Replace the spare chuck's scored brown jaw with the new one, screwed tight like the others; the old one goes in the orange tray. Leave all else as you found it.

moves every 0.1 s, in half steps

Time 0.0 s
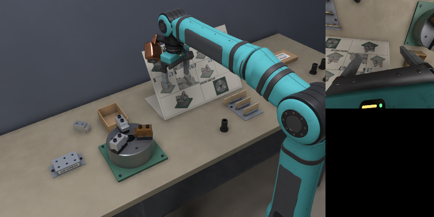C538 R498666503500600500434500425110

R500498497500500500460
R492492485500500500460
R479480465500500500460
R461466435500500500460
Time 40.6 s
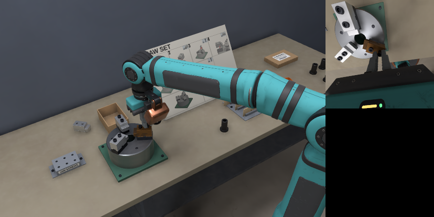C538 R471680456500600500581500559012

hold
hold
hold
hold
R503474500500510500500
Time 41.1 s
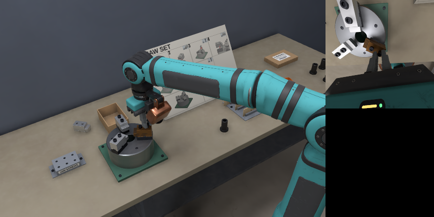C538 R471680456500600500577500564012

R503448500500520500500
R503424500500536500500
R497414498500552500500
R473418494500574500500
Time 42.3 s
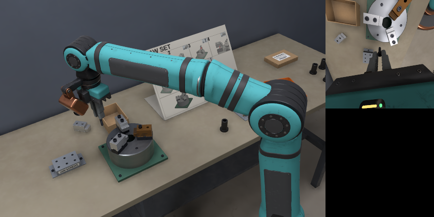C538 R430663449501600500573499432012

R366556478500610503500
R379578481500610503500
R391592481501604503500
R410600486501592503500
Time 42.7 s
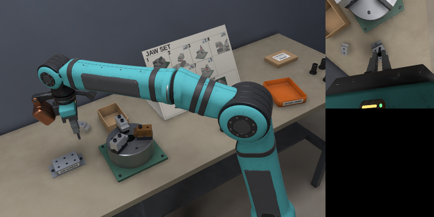C538 R409676446501600500519500402012

R431596487501574502500
R459578492500546502500
R480558495500524502500
R494530498
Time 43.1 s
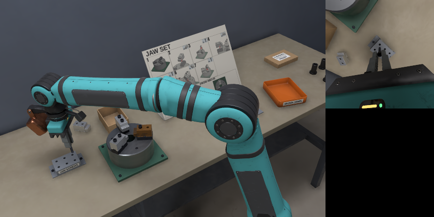C538 R401689445500600500492500400012

R500514500
R502504500500500500500
hold
hold
hold
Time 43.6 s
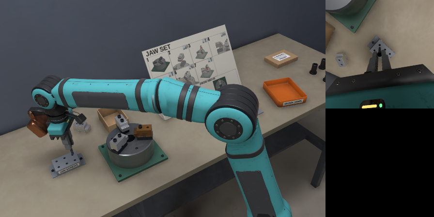C538 R401690445500600500492500400012

hold
R502496502
hold
R504496502
R504496502
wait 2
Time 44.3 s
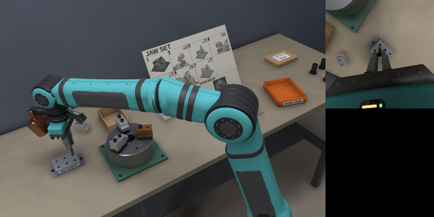C538 R401690445500600500492500400012

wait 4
R502510500
R502524500
R500536498
R500538498
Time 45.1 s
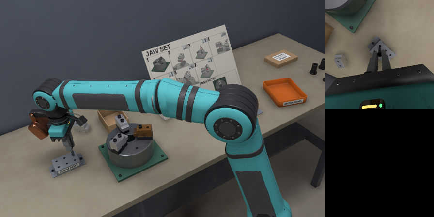C538 R401694445500600500492500400012

R502534500
R504526500
R504514500
R502506500
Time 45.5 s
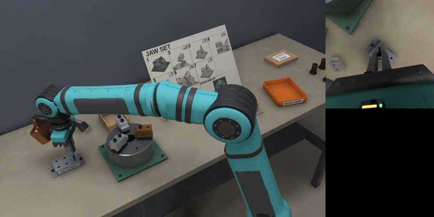C538 R401699445500600500492500400012

hold
hold
hold
hold
R502508500
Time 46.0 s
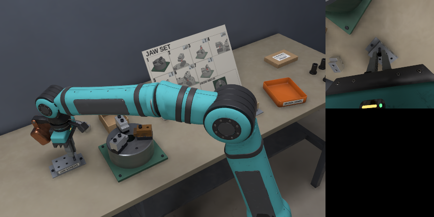C538 R401699445500600500492500400012

R502516500
R502522500
R504518500
hold
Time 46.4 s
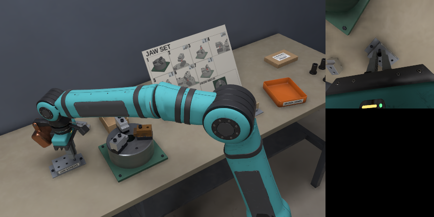C538 R401703445500600500492500400012

R504502500500500500514
R502498500500500500504
hold
hold
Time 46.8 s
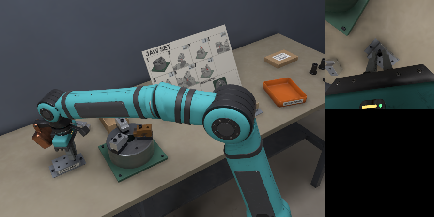C538 R401704445500600500492500400016

hold
hold
R504468502500512500500
R506440502500530500500
R518408504500570502500
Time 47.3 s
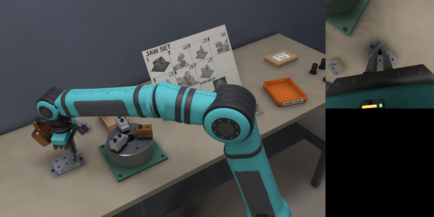C538 R401700445500600500486500401016

R535396505500606502500
R560394510500632500500
R580398513500642500500
R595410517500644500500
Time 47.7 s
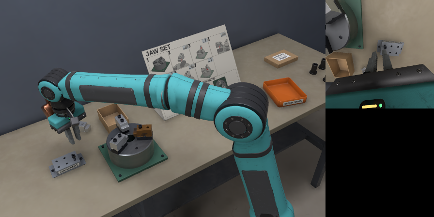C538 R409683446500600500427500432016

R601420518500644500500
R608438518500644500500
R616454520500646500500
R624472521500646498500
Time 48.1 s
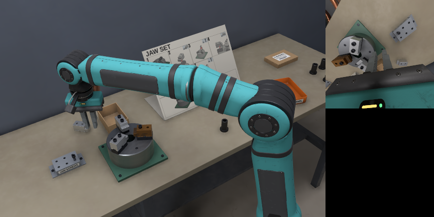C538 R426672449499600500400499510016

R631486521500646498500
R633496522499646498500
R633500522500644500500
R628506521500638500500
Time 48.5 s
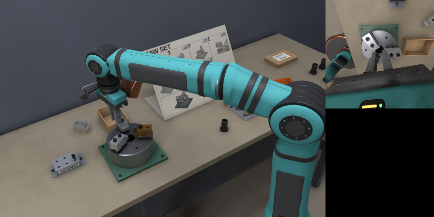C538 R448670453499600500442500582016

R617512519501626498500
R583524515499590497500
R548532507500552498500
R520526504
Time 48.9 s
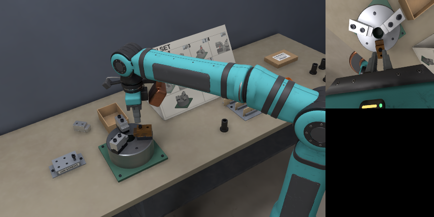C538 R463674456500600500497500600016

R508514500
hold
hold
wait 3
R500498498
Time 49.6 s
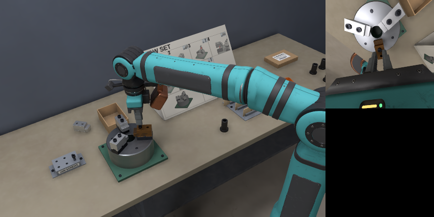C538 R464676456500600500500500600016

hold
hold
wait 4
R502512500
R502526500
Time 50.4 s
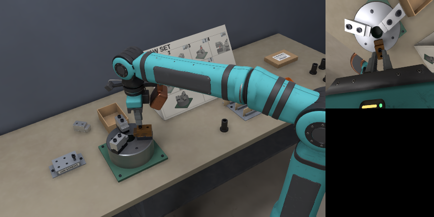C538 R464676456500600500500500600016

R502532500
R502528500
R502516498
hold
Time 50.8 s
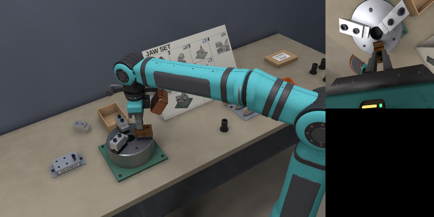C538 R464681456500600500500500600016

hold
hold
R502498500500500500484
hold
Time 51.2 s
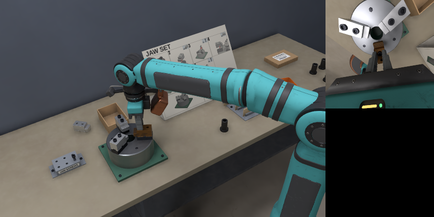C538 R464681456500600500500500600011

hold
hold
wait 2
R502498498500454500500
R502498498500410500500
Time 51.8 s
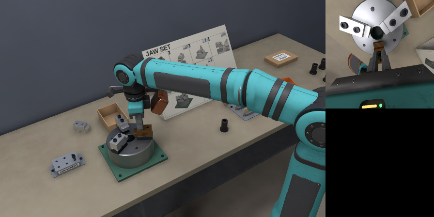C538 R464681456500600500495500600011

R502498498500374500500
R500498498500364500500
R501498498500362500500
R501498498500360500500
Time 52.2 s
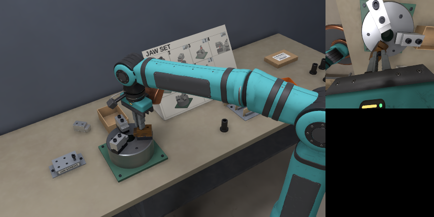C538 R464681456500600500421500561011

R501498499500360500500
R502498499500360500500
R501498497500362500500
R502498498500362500500
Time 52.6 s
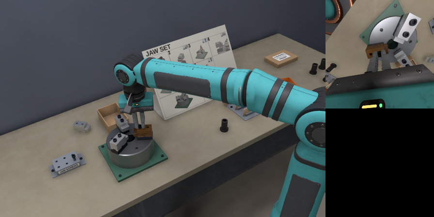C538 R464681456500600500401500485011

R502498498500362500500
R502498499500360500500
R504498497500360500500
R502498497498360499500
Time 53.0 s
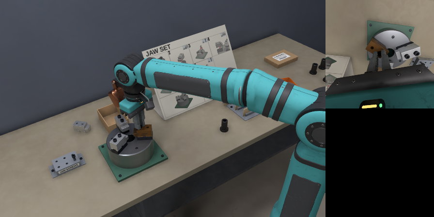C538 R464681456500600500436500424011

R503498497499360498500
R504498498499362498500
R504498499500362500500
R502498498500362500500
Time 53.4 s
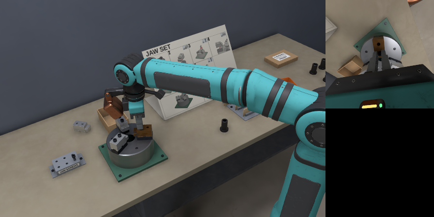C538 R464681456500600500521500402011

R502498498500360500500
R503498499499360497500
R503498499498360499500
R503498500499362499500
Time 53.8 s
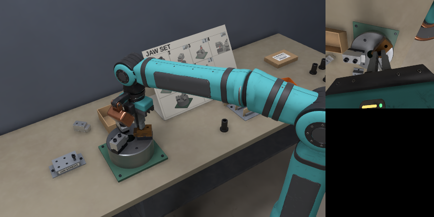C538 R464681456500600500586500449011

R502498499500362500500
R502498499500362500500
R502498500500360500500
R502498500500362500500
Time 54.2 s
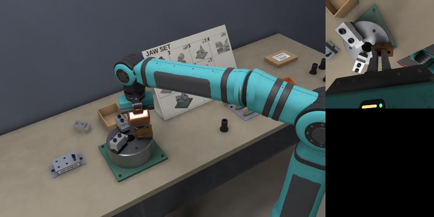C538 R464681456500600500596500527011

R502498500500390500500
R503498499501434498515
R503498499501472498508
hold
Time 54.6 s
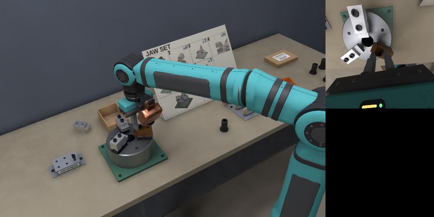C538 R464681456500600500579500562019

R501498498500528500500
R501498498502572501500
R501498498502612501500
R503496499500632500500
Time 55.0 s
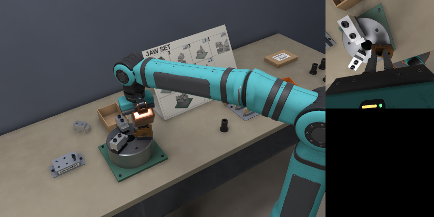C538 R464681456500600500597500524019

R503496499499638502500
R502498500500640502500
R502498500500640502500
R502498499500638500500
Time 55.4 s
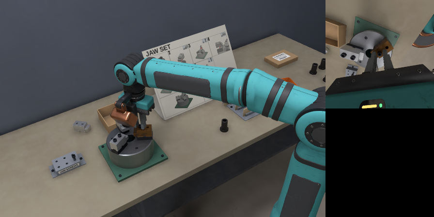C538 R464681456500600500584500446019

R502498499500638500500
R502498499500638500500
R501498498502640501500
R501498498502640501500
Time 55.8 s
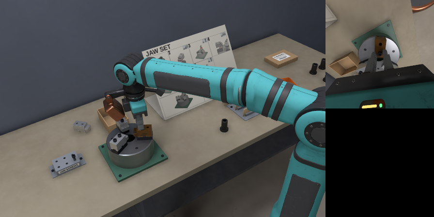C538 R464681456500600500519500402019

R502498499500640500500
R502498498500638500500
R502498500500638500500
R502498499501640502500
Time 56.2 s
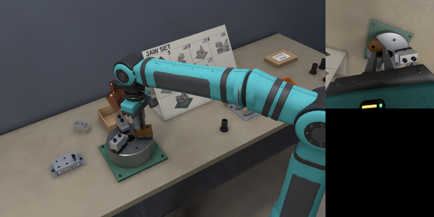C538 R464681456500600500441500419019

R502498499501640502500
R501496499500640500500
R501496498500638500500
R501498498501638498500
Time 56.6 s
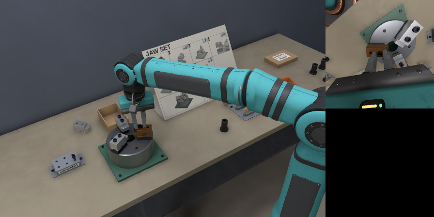C538 R464681456500600500401500487019

R502498499500638500500
R502498500500640500500
R502498500500640500500
R502498499500640500500
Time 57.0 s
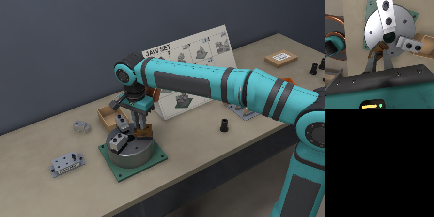C538 R464681456500600500423500564019

R502498499500638500500
R501498499500638500500
R501498498500624500500
R503498499500584500500
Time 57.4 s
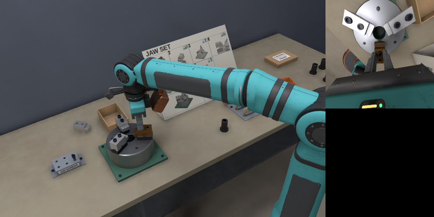C538 R464681456500600500489500599019

R502498500500542500481
hold
hold
hold
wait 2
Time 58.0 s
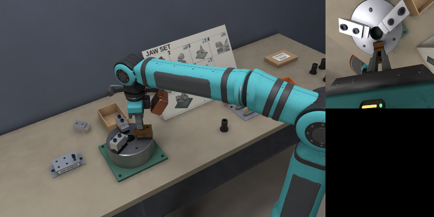C538 R464681456500600500500500600011

R502498498500454500500
R502498498500410500500
R502498498500374500500
R502498498500364500500
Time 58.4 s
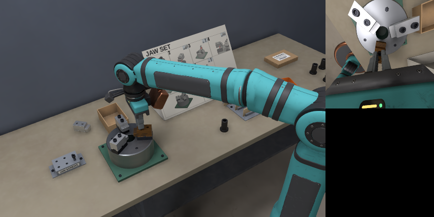C538 R464681456500600500451500587011

R501498498500362500500
R501498498500362500500
R501498499500362500500
R502498499500360500500
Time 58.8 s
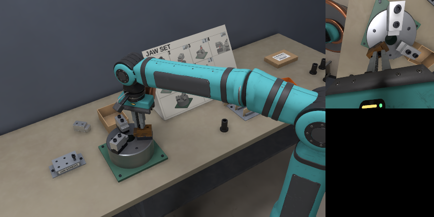C538 R464681456500600500403500525011

R501498497500360500500
R502498498500360500500
R502498498500362500500
R502498499500362500500
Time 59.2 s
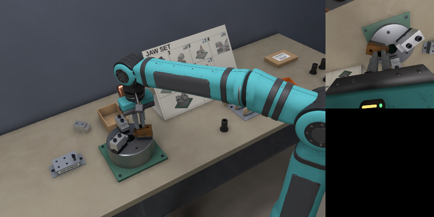C538 R464681456500600500415500447011

R503498499500362500500
R502498497500360500500
R503498497500360500500
R504498498500360500500
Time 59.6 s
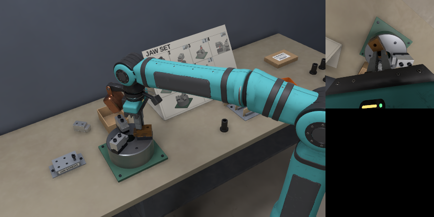C538 R464681456500600501471501404011

R504498499498362499500
R504498498498362498500
R502498498498360498500
R503498499500360500500
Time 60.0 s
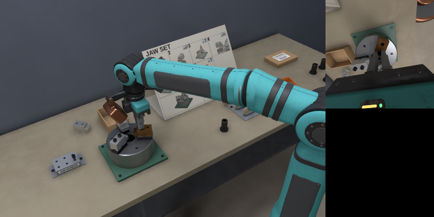C538 R464681456500600500559500419011

R503498499500360500500
R503498500500362500500
R502498499499362498500
R502498499499362498500
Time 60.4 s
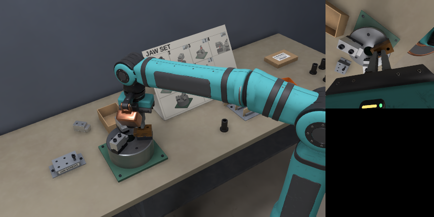C538 R464681456500600500599500487011

R502498500500362498500
R502498500500362500500
R502498498500390500500
R503498499500434500514
